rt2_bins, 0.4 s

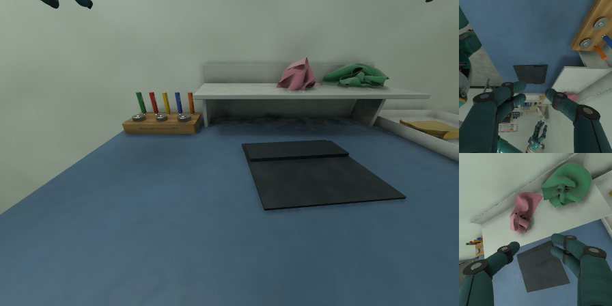R 571 -319 1173, 53 22 -82, -22 -90 -38, 50, tips 0 -34 146, 12 33 147, -12 33 146. L 468 210 1131, 8 -64 -76, 100 5 6, 30, tips 0 24 146, 12 -23 147, -12 -23 147. Base. Head 0 31. Camera 198 1 1056, 85 0 -52, 0 -100 0

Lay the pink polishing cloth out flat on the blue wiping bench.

0 128 128 128 128 128 128 154 128 128 128 128 128 128 128 128 128 128 128 128 128 128 128 194 128 128 128 128 128 128 128 128 128 126 169 127 128 128
